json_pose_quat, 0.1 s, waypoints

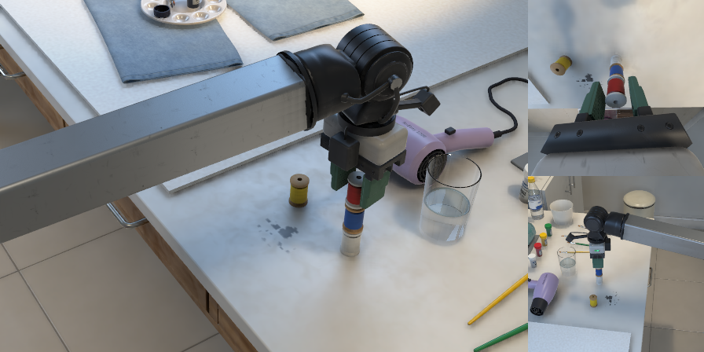R 99 1157 116, 0 0 -100, 99 17 0, 38. Camera 687 587 793, -63 45 -64, 57 82 2
{"arm": {"position": [0.099, 1.157, 0.116], "rotation": [0.000, -0.644, -0.765, -0.002], "gripper": 0.038}}

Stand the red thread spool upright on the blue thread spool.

{"arm": {"rotation": [-0.002, -0.641, -0.768, -0.001], "gripper": 0.060}}
